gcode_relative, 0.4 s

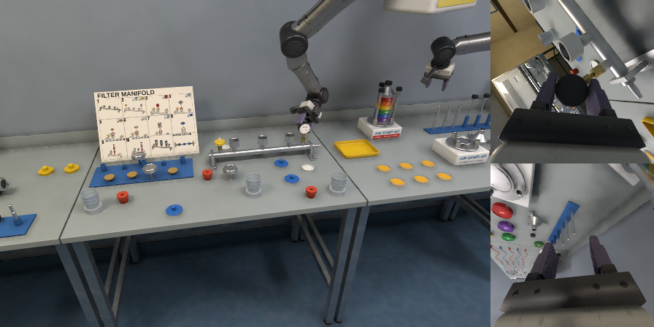R -10 -209 279, 9 -41 -91, 98 21 0, 53. L 251 307 134, -33 79 -52, -31 -61 -73, 49. Base. Camera -639 1252 732, 69 -50 -52, -59 -81 -1

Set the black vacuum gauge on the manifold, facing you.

T2 G91 G1 X-0.4 Y0.8 Z-2.6 A0.0 B0.0 C0.0 S38.8
